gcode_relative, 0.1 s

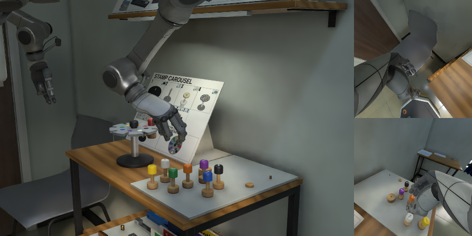R 525 -198 942, 38 1 -92, 16 -99 5, 32, tips 15 27 134, 26 75 136, 7 75 136, -11 43 72. L 392 374 1000, 9 -50 -86, -20 -86 47, 49, tips 13 -18 134, 26 -84 136, 7 -84 136, -11 -43 72. Base. Camera -112 -1048 1238, 59 77 -22, 79 -61 -1

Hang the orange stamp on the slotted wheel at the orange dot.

T1 G91 G1 X-3.7 Y-12.7 Z-4.0 A0.0 B-0.3 C-0.7 S32.2
T2 G91 G1 X0.0 Y0.0 Z0.0 A0.0 B0.0 C0.0 S49.0
